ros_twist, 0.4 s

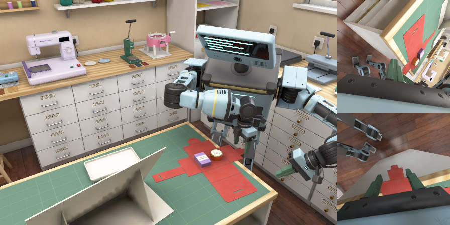R 368 65 25, -2 0 -100, 71 70 -1, 65. L 523 230 47, 0 -70 -71, 0 -71 70, 0. Base. Camera 1406 101 798, -80 -30 -51, -35 94 -1

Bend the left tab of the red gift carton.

right_twist: {linear: {x: 0.000, y: 0.001, z: -0.016}, angular: {x: -0.01, y: -0.01, z: 0.02}}
right_gripper: {position: 0.065}
left_twist: {linear: {x: 0.000, y: 0.000, z: 0.000}, angular: {x: 0.00, y: 0.00, z: 0.00}}
left_gripper: {position: 0.000}
cmd_vel: {linear: {x: 0.000, y: 0.000}, angular: {z: 0.000}}
